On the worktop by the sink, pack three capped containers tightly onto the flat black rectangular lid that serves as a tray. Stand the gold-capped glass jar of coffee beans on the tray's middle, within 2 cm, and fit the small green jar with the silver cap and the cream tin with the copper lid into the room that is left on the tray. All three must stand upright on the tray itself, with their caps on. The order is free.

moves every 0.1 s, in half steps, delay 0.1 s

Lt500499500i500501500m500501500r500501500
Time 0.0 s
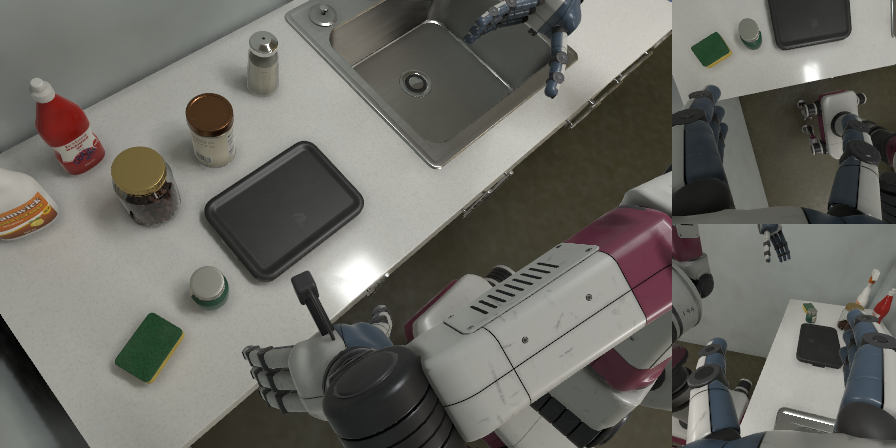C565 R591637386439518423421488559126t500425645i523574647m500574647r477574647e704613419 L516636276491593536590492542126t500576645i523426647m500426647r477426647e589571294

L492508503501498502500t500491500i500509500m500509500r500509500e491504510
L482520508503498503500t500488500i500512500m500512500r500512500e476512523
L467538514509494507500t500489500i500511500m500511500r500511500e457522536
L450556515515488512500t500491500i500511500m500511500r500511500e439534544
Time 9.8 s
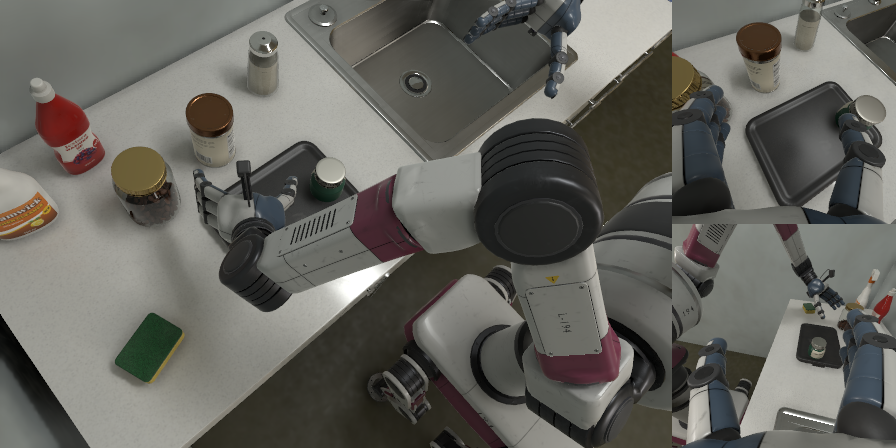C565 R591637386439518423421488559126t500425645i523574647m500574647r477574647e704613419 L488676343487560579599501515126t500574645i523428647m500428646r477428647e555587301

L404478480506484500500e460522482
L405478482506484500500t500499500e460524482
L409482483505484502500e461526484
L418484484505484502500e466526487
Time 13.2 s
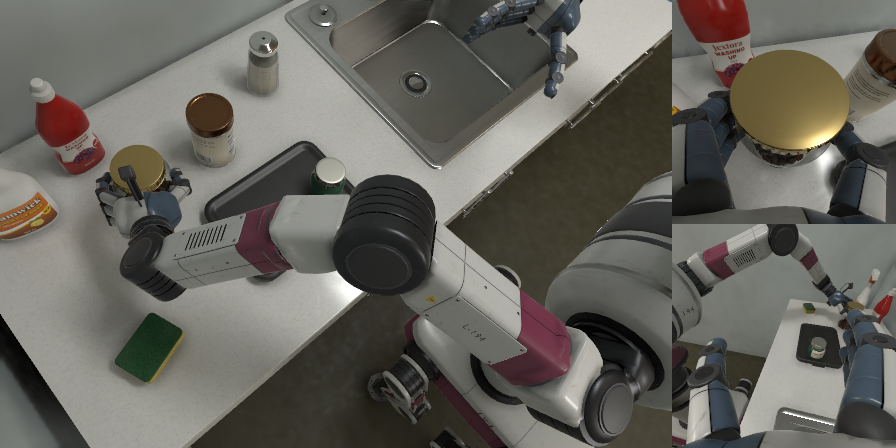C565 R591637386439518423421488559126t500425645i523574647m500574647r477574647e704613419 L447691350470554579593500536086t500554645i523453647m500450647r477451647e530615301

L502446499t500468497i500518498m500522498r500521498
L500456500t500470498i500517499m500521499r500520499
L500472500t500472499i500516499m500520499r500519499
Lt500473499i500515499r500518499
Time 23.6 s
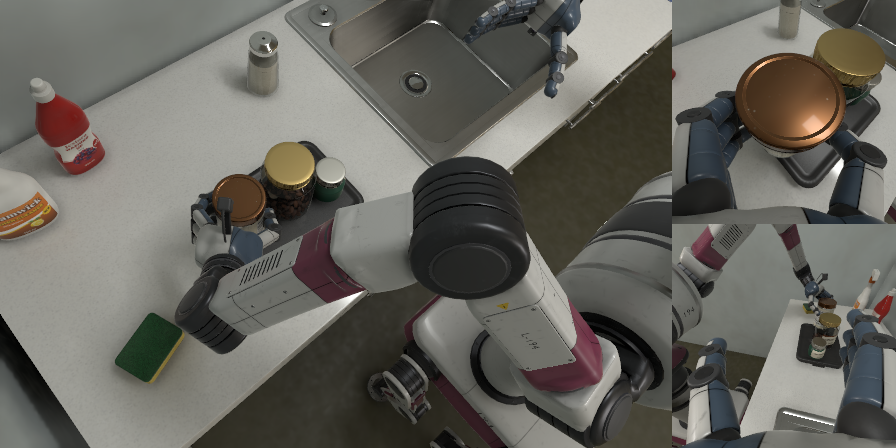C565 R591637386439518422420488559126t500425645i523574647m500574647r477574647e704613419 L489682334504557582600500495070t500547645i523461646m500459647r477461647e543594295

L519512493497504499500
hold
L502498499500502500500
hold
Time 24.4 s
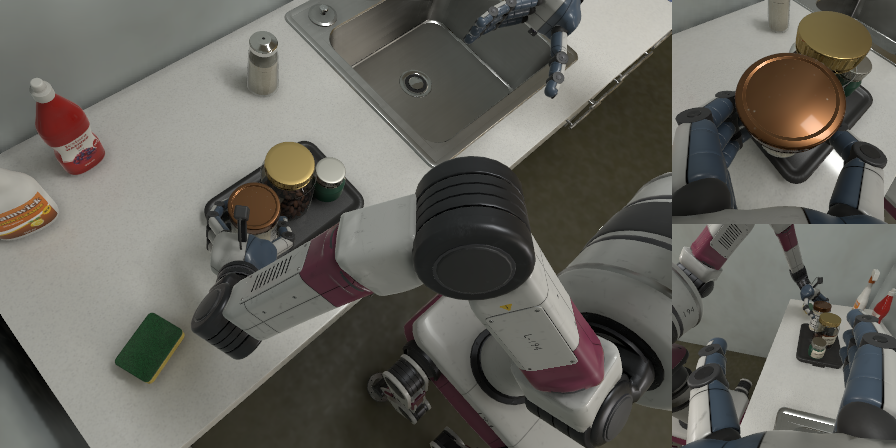C565 R591637386439518423421488559126t500425645i523574647m500574647r477574647e704613419 L493686333506557582600500493070t500547645i523461646m500459647r477461647e543593294

L505518507t500485499i500508499m500509499r500509499
L503512503t500495500i500503500m500503500r500503500
Lt500501500i500499500m500499500r500499500
Lt500502500i500498500m500498500r500498500
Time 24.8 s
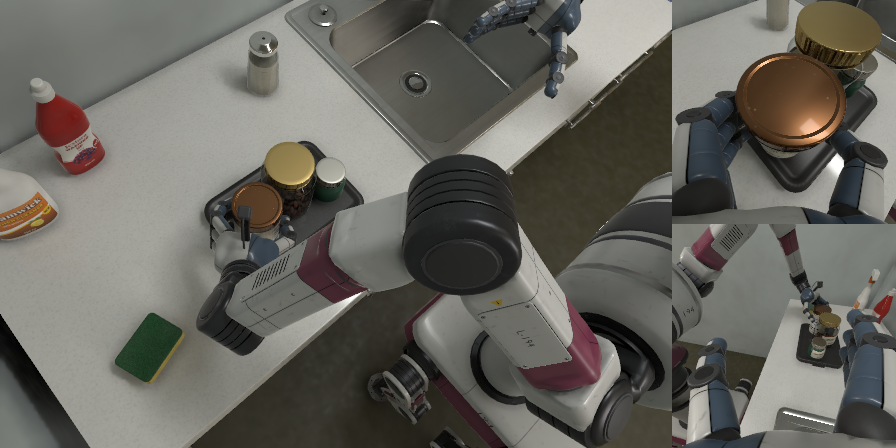C565 R591637386439518423421488559126t500425645i523574647m500574647r477574647e704613419 L494689335506557582600500493072t500548645i523460647m500458647r477460647e542596296

L500502500t500503500i500497500m500497500r500497500
Lt500504500i500496500m500496500r500496500
Lt500512500i500484500m500487500r500485500
Li500484500m500486500r500485500
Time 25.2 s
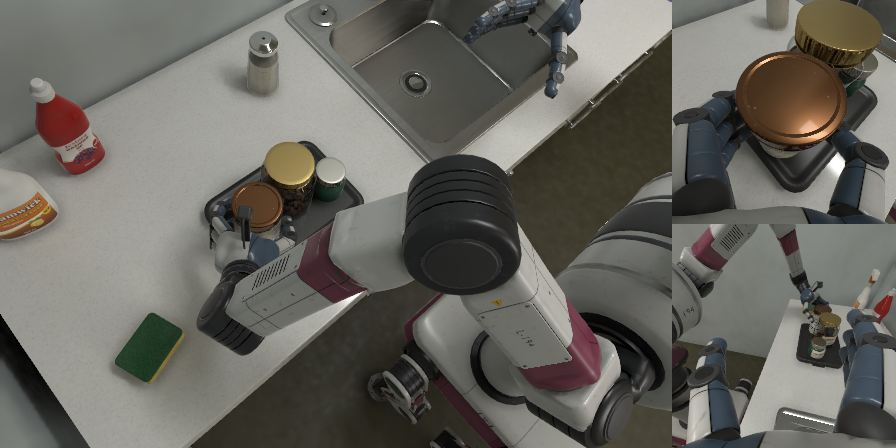C565 R591638386439518423421488559126t500425645i523574647m500574647r477574647e704613419 L494689335506557582600500493079t500551645i523457647m500455647r477456647e542596296

Lt500507500
hold
hold
hold
L500484494t500503500i500497500m500497500r500497500
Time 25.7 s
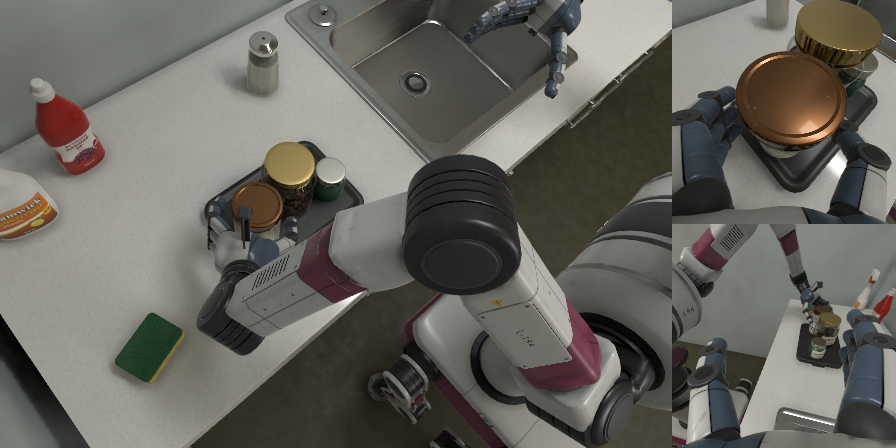C565 R591637386439518423421488559126t500425645i523574647m500574647r477574647e704613419 L494689335506557582600500493099t500559645i523442647m500442647r477443647e542596296

L499468490t500507500i500494500m500494500r500493500
L499450484t500506500
L498438477e528468488
L499428473e531466487
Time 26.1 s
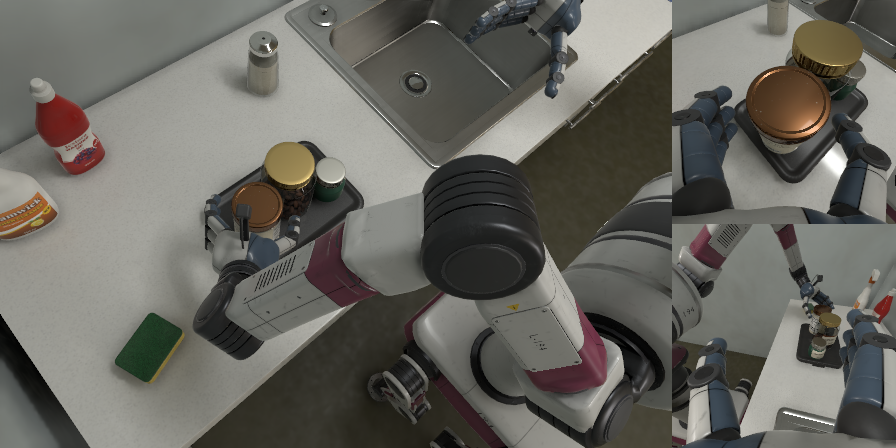C565 R591637386439518422421488559126t500425645i523574647m500574647r477574647e704613419 L494681332506557582600500493110t500565645i523437647m500437647r477437647e545592294

L498424469e532466482
L496424465e530468477
L498426463e529470475
L498428463e526474476
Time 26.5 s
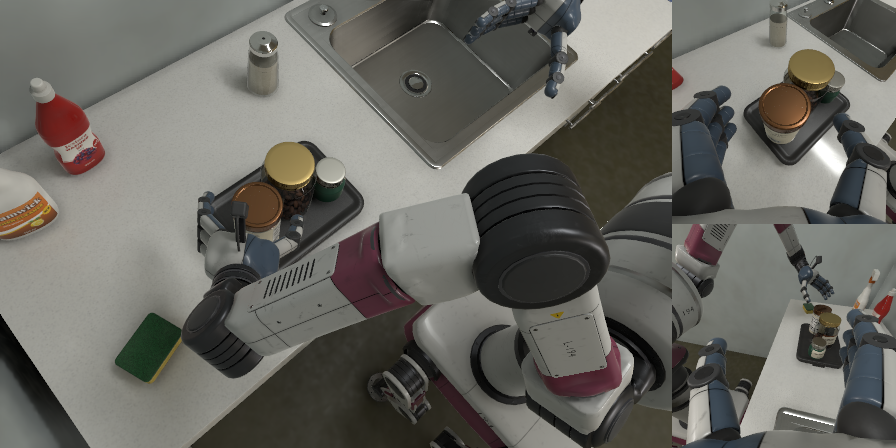C565 R591638386439518422420488559126t500425645i523574647m500574647r477574647e704613419 L494665325506557582600500493111t500566645i523436647m500436647r477436647e551585290

L496434463e521484493
L496450470e514494510
L498468482e507498508
L499484492
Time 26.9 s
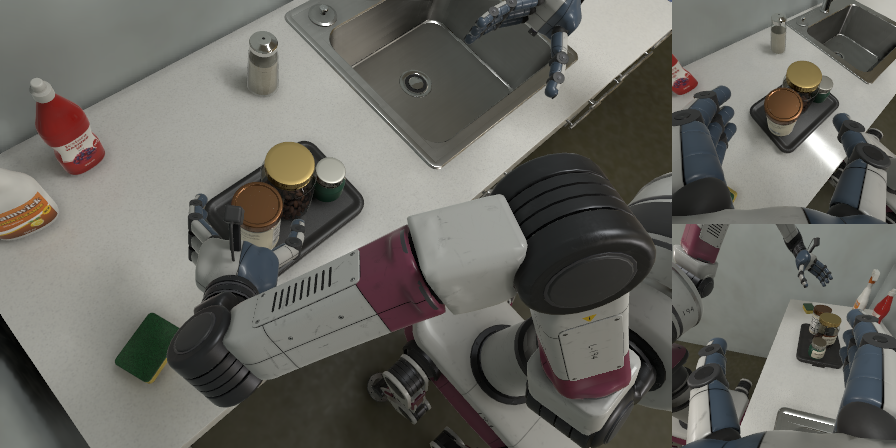C565 R591637386439518422421488559126t500425645i523574647m500574647r477574647e704613419 L493653318506557582600500493112t500566645i523436647m500436647r477436647e556581289

hold
hold
L500500500
hold
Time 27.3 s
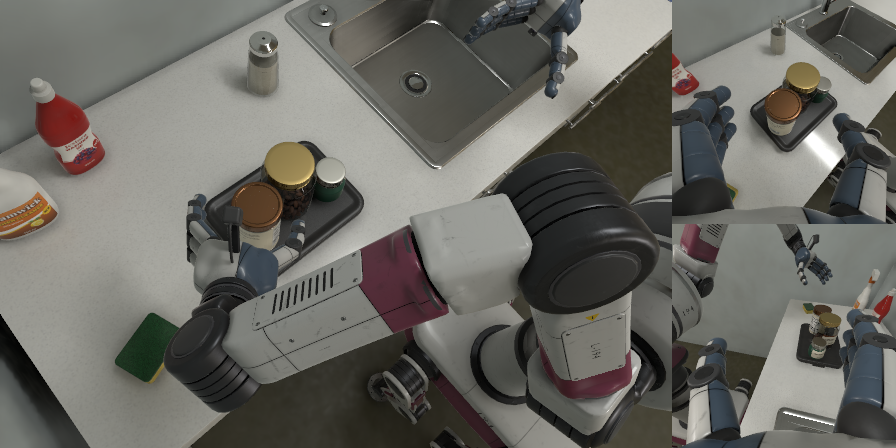C565 R591637386439518423421488559126t500425645i523574647m500574647r477574647e704613419 L493651317506557582600500493112t500566645i523436647m500436647r477436647e557581289

hold
hold
hold
hold
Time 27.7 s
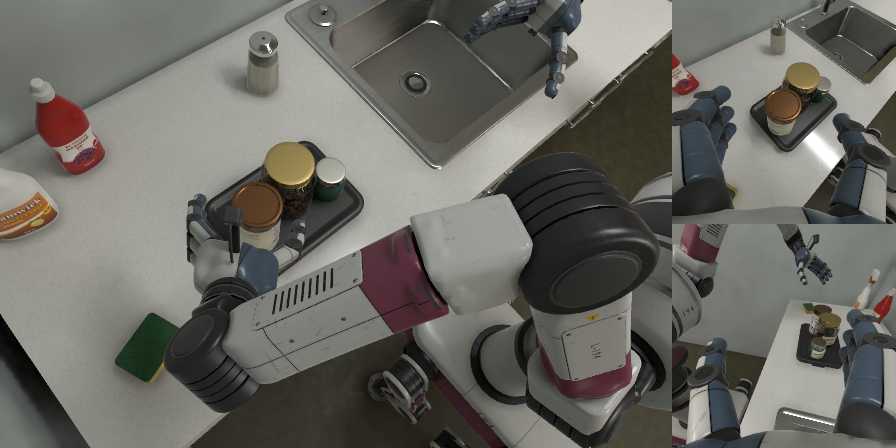C565 R591637386439518423421488559126t500425645i523574647m500574647r477574647e704613419 L493651317506557582600500493112t500566645i523436647m500436647r477436647e557581289

hold
hold
hold
hold
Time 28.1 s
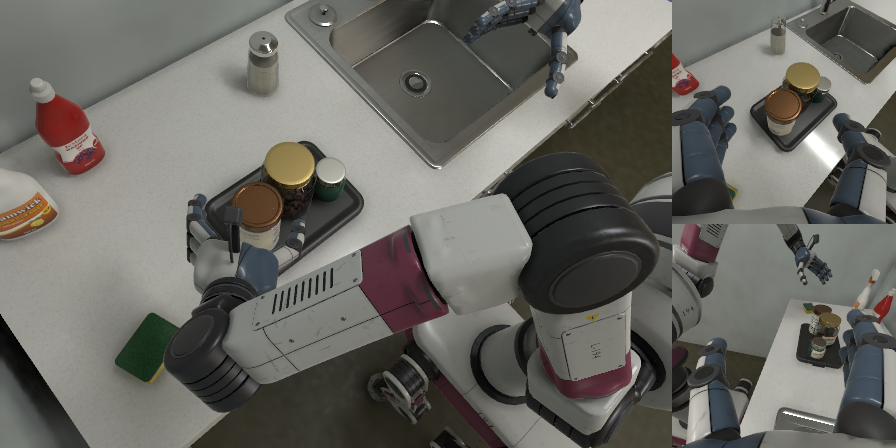C565 R591637386439518423421488559126t500425645i523574647m500574647r477574647e704613419 L493651317506557582600500493112t500566645i523436647m500436647r477436647e557581289

done
